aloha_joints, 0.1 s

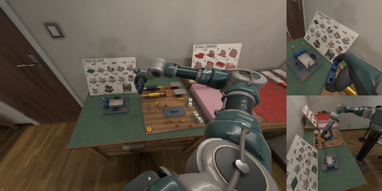R joints 83 74 -87 112 67 -52 58, 552 -259 193, 4 28 -96, 99 -13 0, 75, tips 15 2 125, 24 93 126, 6 93 125, -10 43 56, -22 41 51. Torso joints 704. Base. Head -30 47. Camera 122 -46 625, 59 -34 -73, -50 -86 0
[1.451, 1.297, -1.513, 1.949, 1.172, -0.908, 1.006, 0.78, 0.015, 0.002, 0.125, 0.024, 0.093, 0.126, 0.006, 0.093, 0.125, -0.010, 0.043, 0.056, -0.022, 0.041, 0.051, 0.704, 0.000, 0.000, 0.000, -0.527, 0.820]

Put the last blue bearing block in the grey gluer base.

[1.523, 1.141, -1.579, 1.948, 1.002, -1.046, 1.358, 0.62, 0.015, 0.016, 0.125, 0.024, 0.085, 0.126, 0.006, 0.085, 0.125, -0.011, 0.043, 0.056, -0.021, 0.041, 0.051, 0.702, 0.000, 0.000, 0.000, -0.527, 0.820]
